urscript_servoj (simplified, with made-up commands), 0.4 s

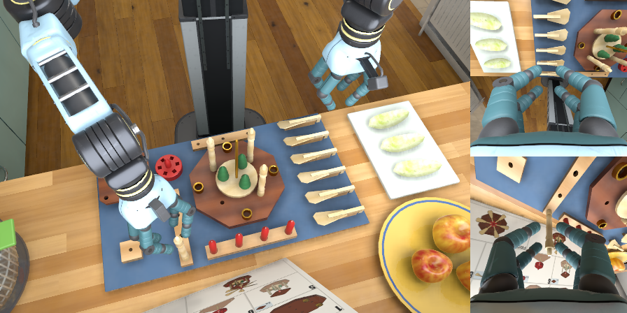R joints 84 16 -82 47 -95 71 78, 674 -102 129, 25 22 -94, -67 74 0, 22, tips 19 -19 131, 19 19 131, -19 19 131, -19 -19 131. L joints 109 51 -98 103 -77 93 -28, 470 212 230, 0 0 -100, 18 -98 1, 20, tips 19 18 131, 19 -18 131, -19 -17 131, -19 18 131. Torso joints 787. Base. Camera 886 -4 738, -51 4 -86, 8 100 0
right: servoj([1.4619, 0.2772, -1.4292, 0.8251, -1.6580, 1.2441, 1.3661])
right: rq_move(204)
right: set_thumb([0.019, -0.019, 0.131])
right: set_index([0.019, 0.019, 0.131])
right: set_middle([-0.019, 0.019, 0.131])
right: set_ring([-0.019, -0.019, 0.131])
left: servoj([1.9057, 0.8909, -1.7166, 1.7960, -1.3437, 1.6299, -0.4963])
left: rq_move(210)
left: set_thumb([0.019, 0.018, 0.131])
left: set_index([0.019, -0.018, 0.131])
left: set_middle([-0.019, -0.017, 0.131])
left: set_ring([-0.019, 0.018, 0.131])
set_torso([0.787])
set_base([0.000, 0.000, 0.0000])

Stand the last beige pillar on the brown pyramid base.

right: servoj([1.4589, 0.2772, -1.4304, 0.8272, -1.6594, 1.2406, 1.3681])
right: rq_move(226)
right: set_thumb([0.019, -0.013, 0.131])
right: set_index([0.019, 0.015, 0.131])
right: set_middle([-0.019, 0.015, 0.131])
right: set_ring([-0.019, -0.015, 0.131])
left: rq_move(209)
left: set_middle([-0.019, -0.018, 0.131])
